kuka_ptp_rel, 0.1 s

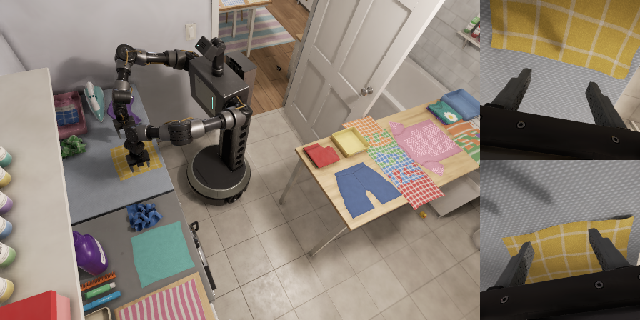R joints 110 15 -122 89 -61 17 83, 587 -151 915, 6 3 -100, -99 16 -5, 76. L joints 108 6 -122 72 -62 24 59, 627 105 915, 5 -5 -100, -99 15 -5, 76. Torso joints 680. Base. Camera 767 1013 2238, -40 -40 -83, -80 60 9

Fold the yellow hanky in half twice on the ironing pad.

R: PTP_REL {A1 -0.87, A2 -0.70, A3 -0.19, A4 -1.20, A5 0.17, A6 0.29, A7 -0.59}
L: PTP_REL {A1 -0.94, A2 -1.36, A3 -0.46, A4 -1.66, A5 -0.11, A6 0.31, A7 -0.19}
